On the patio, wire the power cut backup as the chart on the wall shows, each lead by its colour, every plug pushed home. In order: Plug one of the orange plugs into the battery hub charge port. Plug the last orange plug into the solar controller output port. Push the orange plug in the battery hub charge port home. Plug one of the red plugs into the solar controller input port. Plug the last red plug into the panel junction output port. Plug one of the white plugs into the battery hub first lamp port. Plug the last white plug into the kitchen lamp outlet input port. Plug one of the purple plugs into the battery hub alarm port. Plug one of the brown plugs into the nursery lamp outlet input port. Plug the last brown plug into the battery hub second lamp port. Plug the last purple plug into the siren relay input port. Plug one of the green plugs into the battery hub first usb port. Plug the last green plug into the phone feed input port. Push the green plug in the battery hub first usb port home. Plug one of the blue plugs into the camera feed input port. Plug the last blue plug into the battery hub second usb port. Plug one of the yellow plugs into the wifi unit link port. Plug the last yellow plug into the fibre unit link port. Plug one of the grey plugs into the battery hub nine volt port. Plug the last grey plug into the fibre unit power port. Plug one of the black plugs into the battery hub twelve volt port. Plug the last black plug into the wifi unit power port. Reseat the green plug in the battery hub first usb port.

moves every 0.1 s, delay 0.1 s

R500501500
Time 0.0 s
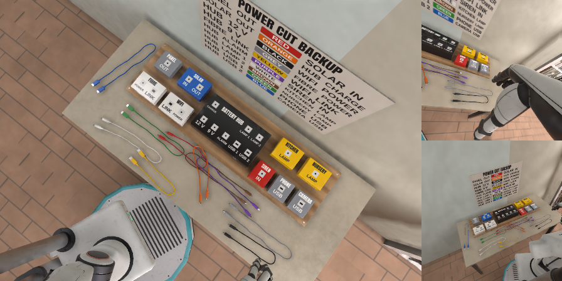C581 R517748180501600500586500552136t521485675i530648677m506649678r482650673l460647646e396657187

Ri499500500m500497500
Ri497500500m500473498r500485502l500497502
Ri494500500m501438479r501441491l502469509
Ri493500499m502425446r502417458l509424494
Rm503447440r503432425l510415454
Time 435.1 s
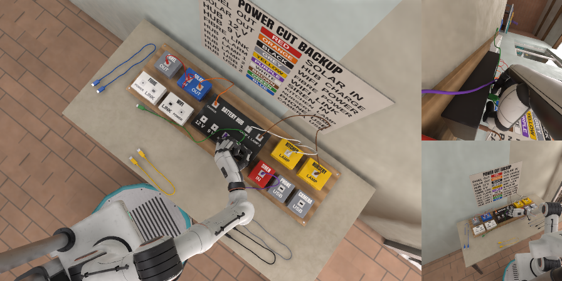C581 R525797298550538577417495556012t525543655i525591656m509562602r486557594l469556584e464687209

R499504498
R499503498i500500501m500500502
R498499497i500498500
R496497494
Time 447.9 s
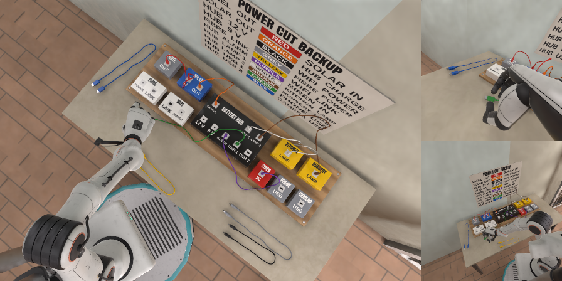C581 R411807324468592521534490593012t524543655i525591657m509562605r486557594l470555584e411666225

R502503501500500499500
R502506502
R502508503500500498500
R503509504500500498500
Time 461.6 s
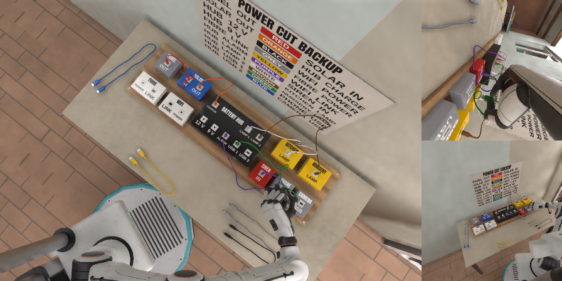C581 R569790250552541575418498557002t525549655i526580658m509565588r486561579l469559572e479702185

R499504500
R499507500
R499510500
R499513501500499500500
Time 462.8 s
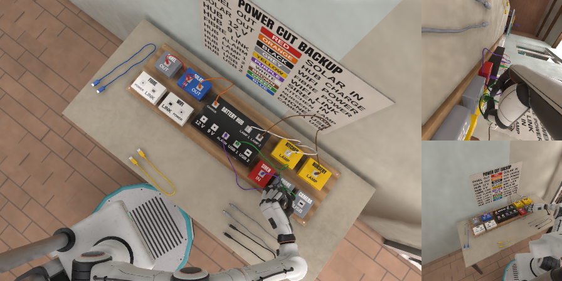C581 R569799251549542576417498555002t524549655i526580658m509565588r486561579l469559572e482708185

hold
R499501500
R498501500
R498502500
hold
R499502501
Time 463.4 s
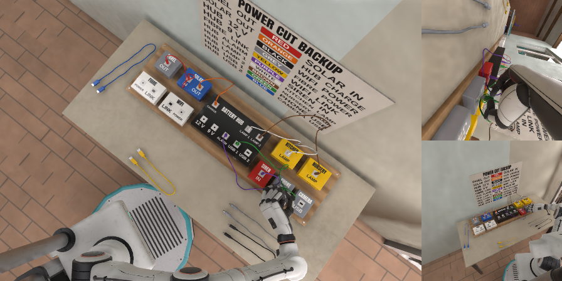C581 R569799251550542576417499555002t524549655i526580658m509565588r486561579l469559572e482708185

R499502501
R499502500
R499502499
R499502499
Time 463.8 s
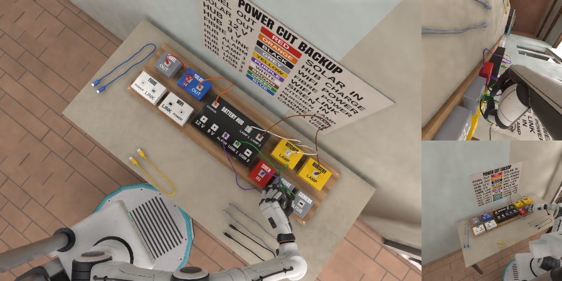C581 R569799251549542576417498555002t524549655i526580658m509565588r486561579l469559572e482708186

hold
R500502500
hold
R500502500
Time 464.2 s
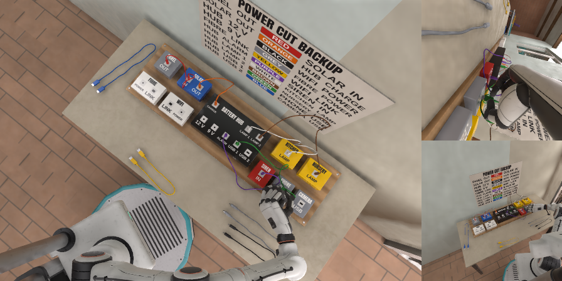C581 R569800251549542576417498555002t524549655i526580658m509565588r486561579l469559572e482709186

R499502500
hold
R499503500
hold
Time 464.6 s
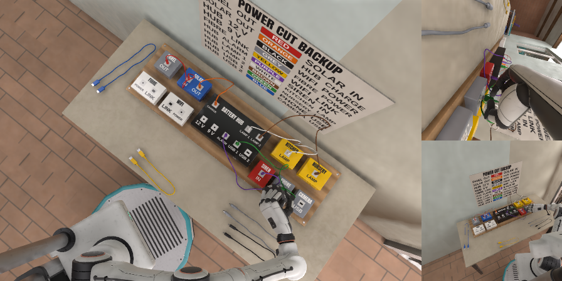C581 R569800251549542576417498555002t524549655i526580658m509565588r486561579l469559572e482709186

Rt501507497i501493496
R499502500t502508497i502492496
R499503500t502507497i502493496
R499500500t502508497i502492496
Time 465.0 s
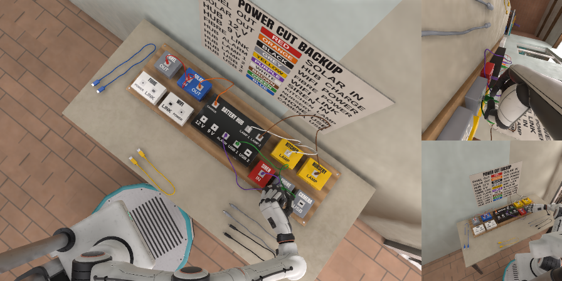C581 R569800251549542576417499555002t524549655i526580658m509565588r486561579l469559572e482709186

R500500500t502509496i501491495
hold
hold
hold
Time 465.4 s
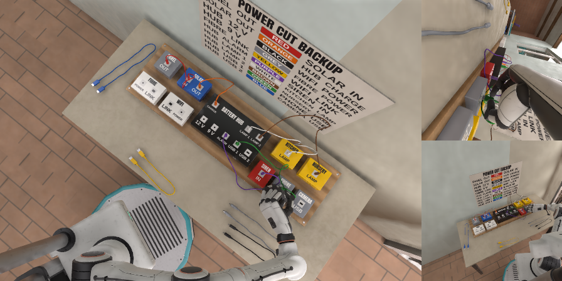C581 R569800251549542576417498555002t524549655i526580657m509565588r486561579l469559572e482709186

hold
R499501500t502508496i501492496
R499503500501500501500t502509496
R499505499
R500507499501500501500i502491495
R500507500501500502500t503511495i502490494m500499501
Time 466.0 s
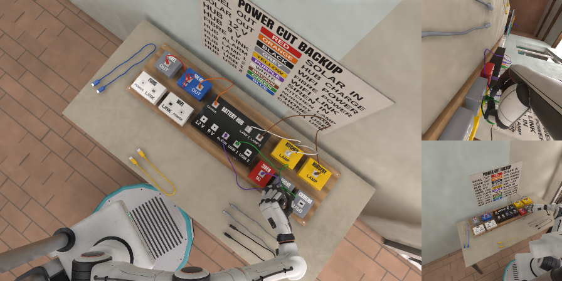C581 R569801251549542576416498555002t523549655i526580658m509565588r486561579l469559572e483710185

R500506500501500502500t503513494i502488493
R500504499501500501500t504515493i503486492
R500504499501500501500t503517492i503485491
R500505500501500502500t503518491i503483490
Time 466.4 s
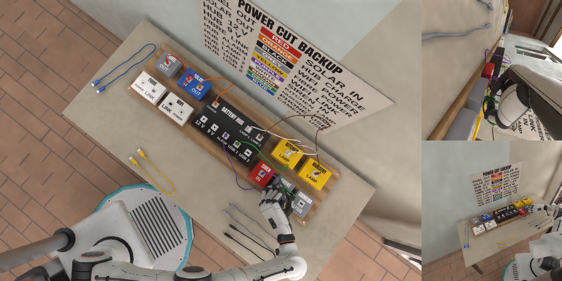C581 R569802250548542577417495555002t524549655i526580658m509564589r486561579l469559572e484712185

R500506500
hold
R499505500
R499505500
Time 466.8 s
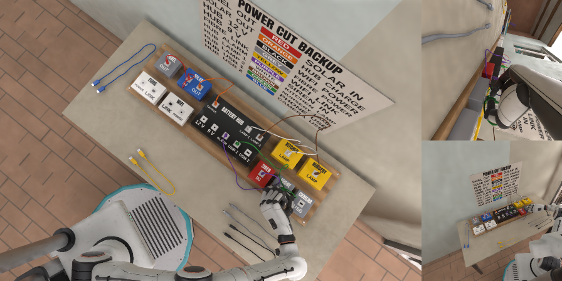C581 R569803250548542577417493555001t524550655i526580658m509564589r486561579l469559572e484713185

R499505500
hold
hold
hold
